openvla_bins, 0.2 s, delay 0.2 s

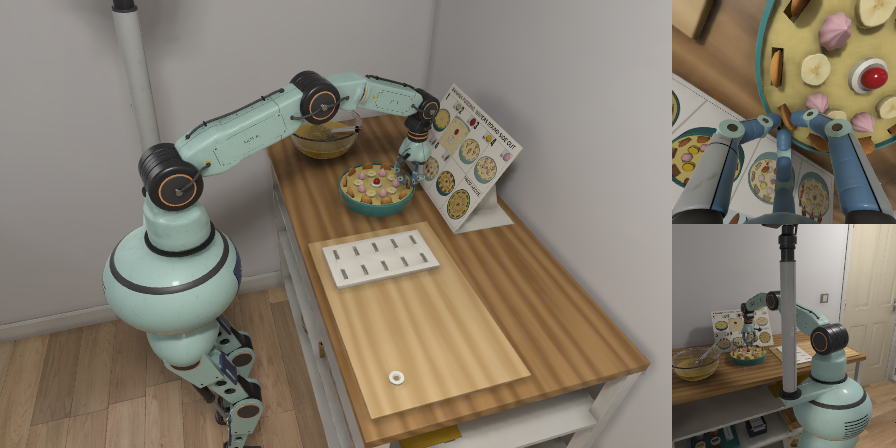R 231 -134 1511, -3 77 64, -43 -59 69, 14, tips 0 -13 146, 15 9 147, -12 7 146. Base. Camera 921, 0 -77 -63

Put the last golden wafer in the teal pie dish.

128 125 125 128 128 128 27 128 128 128 128 128 128 128 128 128 128 128 128
